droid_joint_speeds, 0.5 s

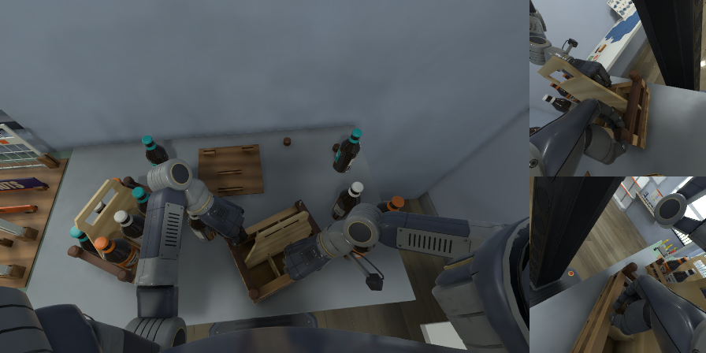R joints 76 58 -141 111 74 -40 -74, 210 -104 87, 9 5 -99, -36 93 1, 0, tips 15 36 124, 16 58 125, 6 44 74, -9 40 67, -21 39 59. L joints -52 7 46 94 31 -111 -104, 307 66 110, 0 0 -100, 49 87 0, 18, tips 15 -29 124, 24 -62 125, 7 -62 125, -10 -43 56, -22 -42 51. Torso joints 750. Base. Head -6 60. Camera 97 -7 774, 49 -5 -87, -10 -99 0

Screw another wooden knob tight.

[0.00, 0.00, 0.00, 0.00, 0.00, 0.00, 0.00, 0.98, 0.000, 0.000, 0.000, 0.000, 0.000, 0.000, 0.000, 0.000, 0.000, 0.000, 0.000, 0.000, 0.000, 0.000, 0.000, 0.00, 0.00, 0.00, 0.00, 0.00, 0.00, 0.00, 0.66, -0.003, 0.078, 0.025, 0.006, -0.052, 0.013, 0.002, -0.049, 0.015, 0.001, 0.000, 0.002, 0.000, 0.000, 0.000, 0.000, 0.000, 0.000, 0.000, 0.00, 0.00]
